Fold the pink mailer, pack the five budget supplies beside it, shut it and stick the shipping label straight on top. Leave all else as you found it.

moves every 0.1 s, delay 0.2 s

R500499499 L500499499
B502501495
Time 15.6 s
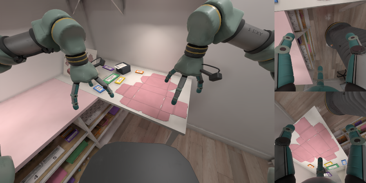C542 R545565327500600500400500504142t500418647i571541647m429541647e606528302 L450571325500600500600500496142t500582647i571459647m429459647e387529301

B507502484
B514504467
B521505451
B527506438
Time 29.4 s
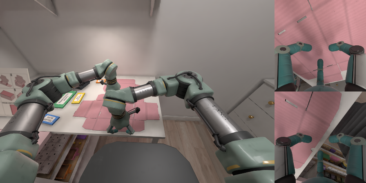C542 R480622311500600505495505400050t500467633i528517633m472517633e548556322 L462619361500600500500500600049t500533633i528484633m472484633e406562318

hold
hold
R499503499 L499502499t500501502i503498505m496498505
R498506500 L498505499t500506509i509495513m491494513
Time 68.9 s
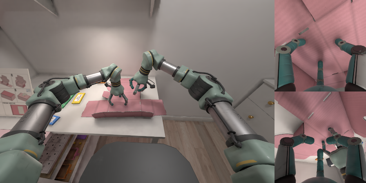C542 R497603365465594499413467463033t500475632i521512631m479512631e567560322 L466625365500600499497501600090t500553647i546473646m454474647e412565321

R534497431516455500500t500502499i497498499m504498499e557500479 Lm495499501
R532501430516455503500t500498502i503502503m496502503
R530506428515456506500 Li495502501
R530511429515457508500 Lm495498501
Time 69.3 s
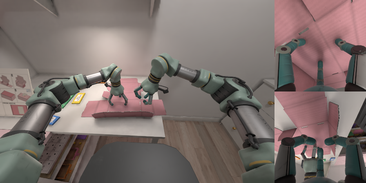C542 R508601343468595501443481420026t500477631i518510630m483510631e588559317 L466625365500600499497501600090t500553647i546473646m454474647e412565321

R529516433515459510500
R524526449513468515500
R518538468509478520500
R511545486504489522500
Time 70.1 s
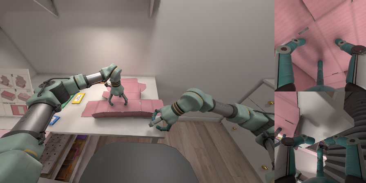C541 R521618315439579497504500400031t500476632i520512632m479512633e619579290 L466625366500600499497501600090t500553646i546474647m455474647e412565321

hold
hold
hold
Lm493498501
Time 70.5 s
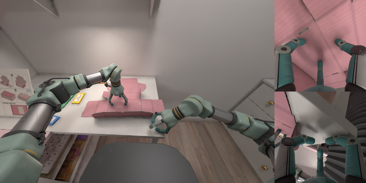C541 R521623316433574498503500400031t500476632i520512632m479512633e622585284 L466625366500600499497501600090t500553646i546474647m455474647e412565321

Li493502501
R499499505 Lt500501500
R497499516
R496499528
R494499534
R491499535500500497500
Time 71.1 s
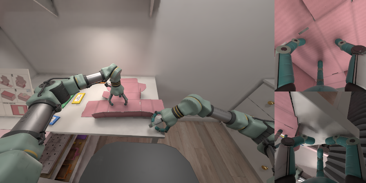C541 R521623319433574498503500400031t500476632i520512632m479512633e621585285 L466625366500600499497501600090t500553646i546474647m454474647e412565321

R484499532500500493500
R478498527500500488500
R474497519500500484500
R473495512501500481500 Lm492497500
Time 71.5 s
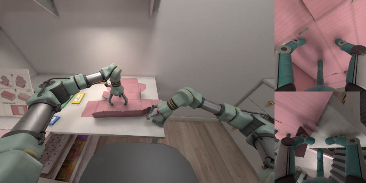C541 R516623331438578497503499400031t500476632i520512632m479512633e612583296 L466625366500600499497501600090t500553646i546473647m455474647e412565321

R474494507501500479500 Li493502500
R476492503501500478500 Lt500499500
R477492501501500478500
R476491499501500479500
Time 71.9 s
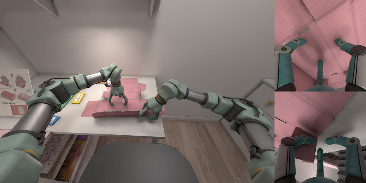C542 R508622334457590498503499400031t500476632i520512632m479512633e598575309 L466625365500600499497501600090t500553646i546473646m454473646e412565321

R473490499501500479500
R468489499501500480500 Li493503501
R464490499501499482500
R467493498501499486500 Lm493498501
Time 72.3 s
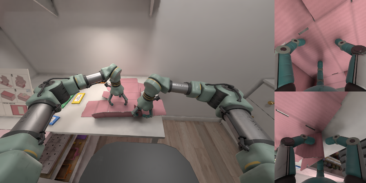C542 R502620334477597499503499400032t500476633i520512632m480512633e586566317 L466625365500600499497501600090t500553646i546473646m454473646e412565321

R479496499
R491498499500500496500t500501500m499499500
hold
Lt500500501
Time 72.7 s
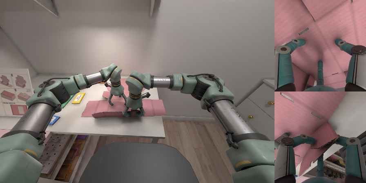C542 R493618334493600500503500400032t500475633i520512632m480512633e567557322 L466625365500600499497501600090t500553646i545473646m453473646e413565321

hold
R502498500t500498499i503501500m496501500 Lm494498501
R514491498t500491500i508504501m490504501 Li494503501
R528483497t500490500m489505501
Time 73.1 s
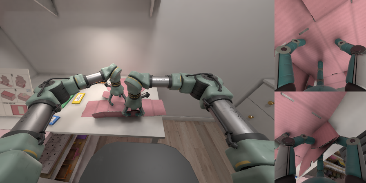C542 R493618334493600500503500400033t500475633i521512632m479512633e566557323 L466625365500600500497500600090t500553647i545473646m453473647e412565321

R540476496t500491501m493504501
R544473496t500495500m499501500 Lm495498501
R540466497t500498500m502500500
R535461500499501500500t500502500 Lt500500499i495504501
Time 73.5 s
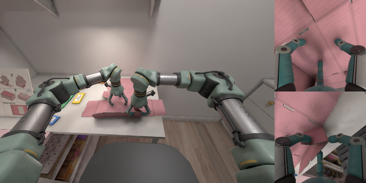C542 R502612333493600500503500400052t500465633i528516633m469517634e573554321 L466625365500600500497500600090t500553647i545473646m453473647e412565321

R538468511498508502500t500503500
R548482523497517504500t500503500
R558497534496524506500
R563505539496527507500
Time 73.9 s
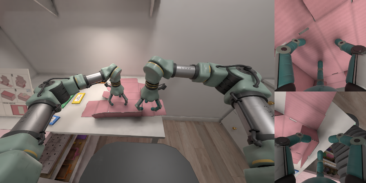C541 R514601334492600499499499400050t500466633i528516633m471517634e585546318 L466625365500600499497501600090t500553646i546474647m454474647e412565321

R563511540496528507500
R560515538496527508500 Lm494498500
R548524530497521509500 Li494503501
R534535520498514510500
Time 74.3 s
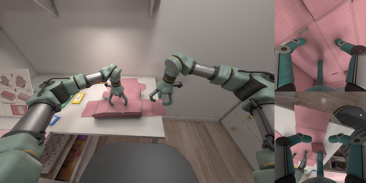C542 R534603347483599498469493405049t500467633i528516633m472516634e600550310 L466625365500600499497501600090t500553646i546474647m454474647e412565321

R521542510499507509500
R513542504500503508500
R507533501500501506500
R504522500500501504500 Lt500501501
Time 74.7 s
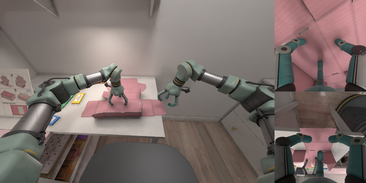C542 R545614354472596499455486412049t500467633i528516633m472516634e609559304 L466625365500600499497501600090t500553646i546474647m454474646e412565321

R501511500
R500504500500500501500
hold
Li494502501
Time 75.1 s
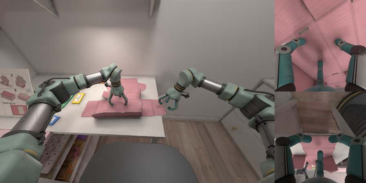C542 R547622354468595499455484412049t500467633i528516633m472516634e612566302 L466625365500600499497501600089t500553647i546474647m454474646e412565321

Lt500501500
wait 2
R500510500500500505500 Lm494497501
R500520501500500510500
R501525501500500514500 Lt500502500
R499522501500500514500
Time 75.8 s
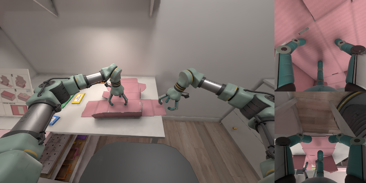C542 R546622354466594499456483412049t500467633i528516633m472516634e612567301 L466625365500600499497501600089t500552647i546474647m454474646e412565321

R495516499500500511500
R490511499500500507500 Lm494498501
R485505498
R482500498
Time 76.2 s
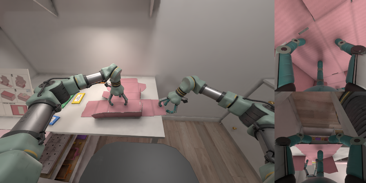C542 R546630354453588498459476412049t500467633i528516633m472516634e614575298 L466625365500600499497501600090t500553647i546473647m454473646e412565321

R485494498
R491487498 Lt500501499
R496482499 Li493502500m493498501
R497479499500500498500
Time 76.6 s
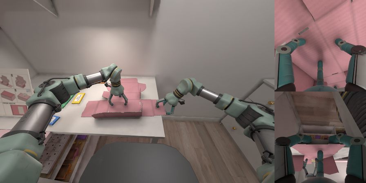C542 R541631353450587498460475412049t500467633i528516633m472516634e612577298 L466625365500600499497501600090t500553647i546473647m454473647e412565321

R495477500500500496500 Lt500499500
R493475500500500495500
R490473500500500494500
R487470499500500494500
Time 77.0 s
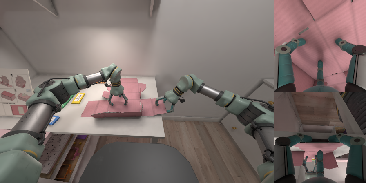C542 R539624353452588499459476412049t500467633i528516633m472516634e612572300 L466625365500600499497501600091t500554646i546473646m454474647e412565321

R482468500500500495500
R478467500t500501500
R473468500500500500500
R469468499500500503500
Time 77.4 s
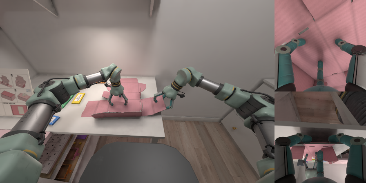C542 R535615353458591499457479412050t500467633i529516633m472516634e608566304 L466625365500600499497501600090t500553646i546473646m454474647e412565321

R466468499500500505500i499501500 Li493503501
R463468499500500507500
R460470498500499509500
R458474498500500509500
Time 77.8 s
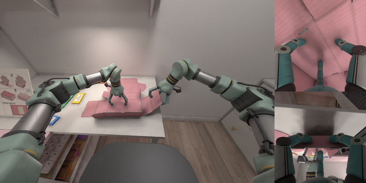C542 R527605353456590499457478412049t500468633i529516633m472516634e604563308 L466625365500600499497501600090t500553646i546473646m454474647e412565321

R456480498500500509500
R455485498500500507500 Lm494497501
R460492499499500506500
R466496499499500504500
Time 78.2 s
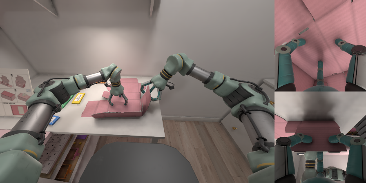C542 R511596353447585499460474412049t500468633i528517633m472516634e595562313 L466625365500600499497501600090t500553646i546474646m454474647e412565321

R472502499500500503500 Li493503502
R475505498
R479509498500500502500i500499500
R483510498500500502500t500499500
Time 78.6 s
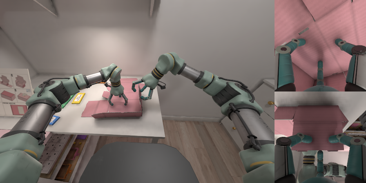C542 R500594352443582498462471412049t500468633i528517633m472516634e590563315 L466625365500600499497501600090t500553646i546473646m454473647e412565321

R489508499
Li494502501
hold
Li494502500
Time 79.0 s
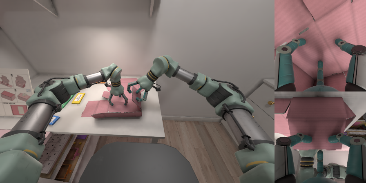C542 R494597352441581498462471412049t500468633i528516633m472516634e586566317 L466625365500600499497501600090t500553646i546474647m454474647e412565321

Ri501501501
hold
Ri502501501 Lm494497500
Rt500500501
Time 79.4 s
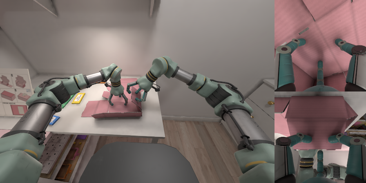C542 R494597352441581498462471412049t500467633i527516633m472516634e586566317 L466625365500600499497501600090t500553646i546474647m454474647e412565321

R508495499500500499500t500496507i511506511m493504509 Lt500491500i491505500m505503500
R523486499500500497500t500479515i520511516m486508513 Lt500487497i489506496m510506497
R535472499500500492500t500479513i521512514 Lt500488496m511506497
R539458500501500486500t500488506i517510507m492505505 Lt500488493i489506496m511506496
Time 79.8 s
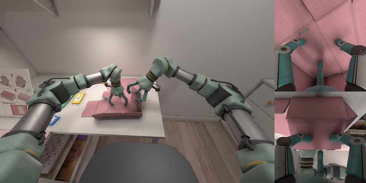C542 R495597352442581498462471412057t500465637i533519639m468518638e586566317 L466625365500600499497501600088t500551646i546474646m454474646e412565321

R530451501500504482500t500495501i503502501 Lt500488490i489507489m513508492
R514453500498511479500t500498498i495497498 Lt500487490i488507490m517511489
R497465500495520480500t500502497i492496498 L497497499t500491494i489506492m515509491
R483479499494527483500t500506499i494497499m511493499 L498480499i492505497m512507495
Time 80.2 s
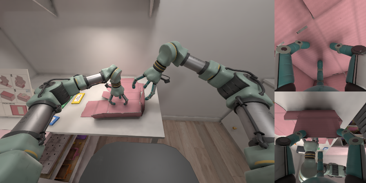C542 R507583352457590500454478414090t500447647i549528648m457525646e589548315 L466627365501600499497501600053t500532635i529483635m467481637e411566320

R475490499493532486500t500521497i479488496m525485494 L502457499i496502499m503502498
R471496499493535487500t500500501i499500499m498501500 L507440500t500499500i496502500m504503500
R470498500494535487500 L507434493500500499500t500499501i499500500m501501500e502465503
R470499500494535488500 L500439478500500496500t500499500i490505495m510506495
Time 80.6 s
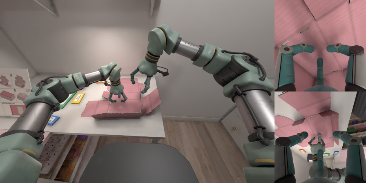C542 R503578352473596503428483432061t500459645i536520646m472516644e580538317 L466620364500600500497500600037t500527633i522487633m477486632e411563320

R470500499494535488500 L486457460500500492500t500497499i499500500m501501500
R470500499494535488500t500499500 L473476445500500488500t500493496i494504497m506503497
R472511499495531489500 L463493436500500485500t500498499i504498502m497498502
R478526500496525491500 L458501434500500484500
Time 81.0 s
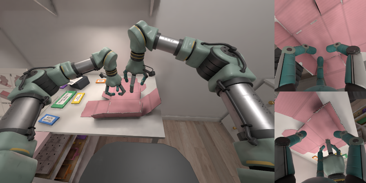C542 R491578352491600503404492473083t500450646i543525646m457525646e558531319 L464601355508600501497500600028t500524632i518489631m482490631e402553316

R486544500497516495500 L457504433500500484500
R494555500 L458504433500500485500t500501501i502499501m498499501
R500561499500503500500 L459504433500500485500
R503564498 L459505433499500484500
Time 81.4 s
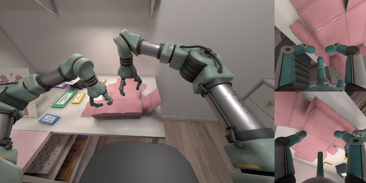C542 R486587352500600500400500496084t500450646i543525646m457525646e550534320 L453601336524597501497499600031t500524632i520488632m480488632e384560302

R503565497 L464515443500500481500
R502565496 L474531458500501478500
R501557497500500500500 L484543476500500476500
R502544498 L493546491500500477500
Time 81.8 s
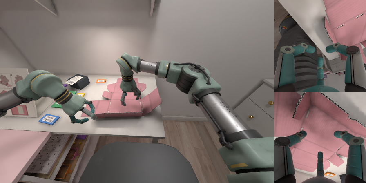C542 R486609352500600500400500497084t500450646i543525646m457525646e550548323 L440604315542591502497500600032t500524633i521488632m479488632e364564274

R502530500 L496539500500499481500
R501522500 L498529503501500487500
R501515500 L498518502501500492500
hold
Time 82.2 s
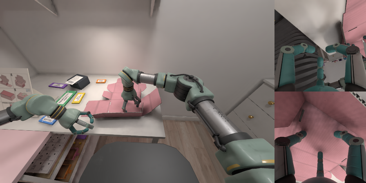C542 R487624352500600500400500497084t500450646i543525646m457525646e551559323 L438619312563577501497501600032t500524633i521488632m479488632e358564256

R501508499i500501501m499501501
hold
hold
Ri500501502
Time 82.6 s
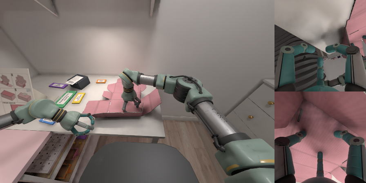C541 R486625353499600500400499497083t500449646i543524646m457524646e550561323 L437622313567574502497500600032t500524633i521488632m479488632e357565256

Rm499502502
Rt500501501i500502502
Rm498503502
hold
L501499500
Rt500501500i500503501 L501499501
Rm497504501
hold
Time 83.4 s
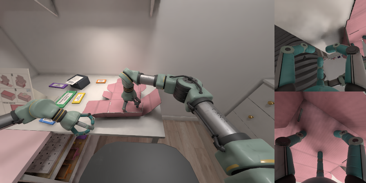C541 R486625353499600500400499497083t500450647i544524647m458524647e550561323 L437622313567574502497500600032t500524633i521488632m479488632e357565256

hold
Ri500503501m496504501 L500500510
L499502521
Ri500504501 L499502530
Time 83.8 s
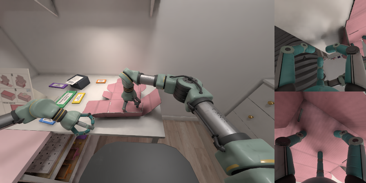C541 R486625353499600500400499497083t500450647i544524647m458524647e550561323 L437622313567574502497500600032t500524633i521488632m479488632e357565257

Rm496505500 L501502533500499501500
L505501532500499503500
Rm495505500 L509501531500500506500
L516500526499500510500
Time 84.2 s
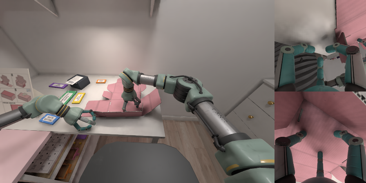C541 R486625353499600500400499497083t500450647i543525647m458524647e550561323 L437623322567574502497500600031t500524633i521488632m479488632e360571264

L522498520499500514500
L525496513499500518500
Ri500504501m495505501 L524494508500500519500
Rt500501500 L523494504500500520500
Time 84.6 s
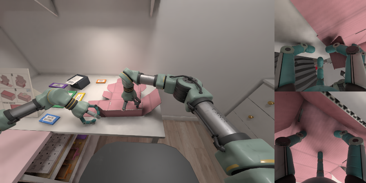C541 R486625353499600500400499497083t500450647i543525647m457525646e550561323 L441623330560580502496501600031t500524633i521488632m479488632e364574273

Rm494505501 L522493502500500520500
L522492501500501520500
L522492501499501519500
L525491501499501519500
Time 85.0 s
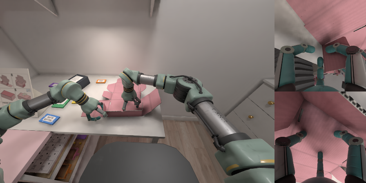C541 R486625353499600500400499497083t500450647i543525647m457525646e550561323 L448622332541591501496500600032t500524633i521488632m479488632e371573286

Rt500500499 L529492501499500518500
Rm494506501 L533492501500500517500
L533494500500500514500
Rm493506501 L524495500500500510500
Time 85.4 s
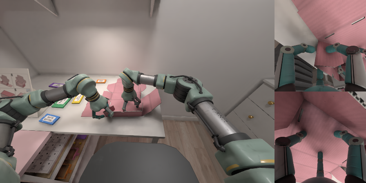C541 R486625353499600500400499497083t500450647i543525647m457525646e550561323 L454620333520598500496500600032t500524633i521488632m480487632e382570300

Rt500500501i500504501
Lt500499499m499501501
hold
L500500500m499502501
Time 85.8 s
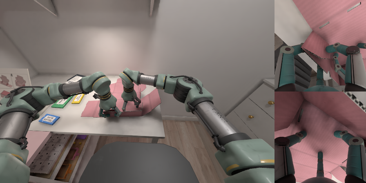C542 R486625353498600500400498497083t500450646i543525647m457525646e550561323 L462618333507600500496500600032t500525633i521488633m480487632e392566310

Rt500499500
hold
Lt500499500
L501501500
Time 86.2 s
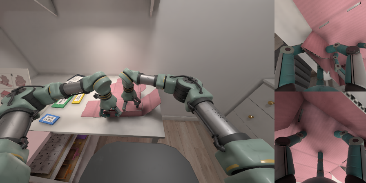C542 R486625353499600500400499497084t500450647i543525647m457525647e550561323 L462618333507600500496500600032t500524632i521488633m479488633e393566310

Lm500501499
Rm493505501
hold
Ri501504501
L500499500
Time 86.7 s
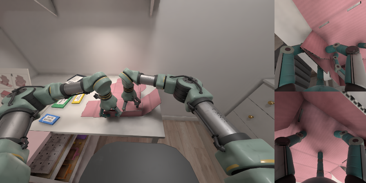C542 R486625353499600500400499497084t500450646i543525647m457525647e550561323 L463619333507600500496500600032t500524632i521488633m479488632e393566310

hold
L491494498t500509502i507496501m491496501
L476486496t500511502m490495501
L462476493t500511501m490495501
L456469492t500507500m497498500
L459463496499498499500t500501500m501500500
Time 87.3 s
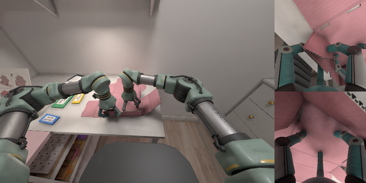C542 R486625353499600500400499497084t500450646i543525647m457525647e550561323 L460617333507600500496500600044t500530634i525486633m473486633e390565309

L466460503498493499500t500498500
Rt500499501 L474465517497482497500t500496500
Rm493506501 L481479533495467495500m501500500
L486492545493454492500
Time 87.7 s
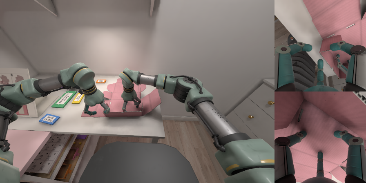C541 R486625353499600500400499497084t500450646i543525647m457525647e550561323 L445605332508600500492501600050t500535634i528484633m471484633e379556299

L489501551492447491500
Rt500499500 L491504553491445491500
L492507553491445492500
L493510554489446492500
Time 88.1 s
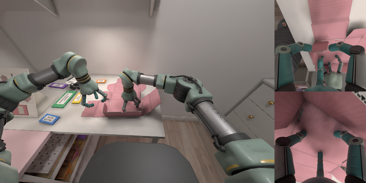C541 R486625353499600500400499497084t500450647i543525647m456525647e550561323 L441601344516599498451510587049t500532634i528484633m472484633e380558300

Ri502505501 L493514556488446493500
L493518557486447493500
Ri502505500 L494521557485447494500
Rm494505500 L496527549487455495500
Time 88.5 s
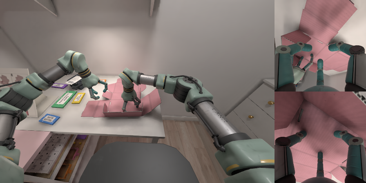C541 R486625353499600500400499497084t500450647i543525647m456525647e550561323 L438604362526596499411525539049t500532634i528484633m472484633e386563305

L498533534491468497500
Rt500499500 L500534519496482498500
L501528509499491499500
Ri502505501 L501516504500496500500
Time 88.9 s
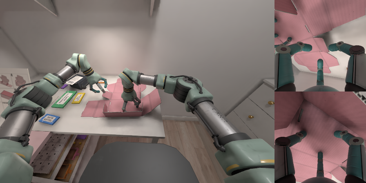C542 R486625353499600501400499497084t500450647i543525646m456526646e550561323 L436613379533594499407533484049t500532634i528484633m472484633e397567312

Rt500499500 L501507501500498500500
Rm494504501 L501502500
hold
hold
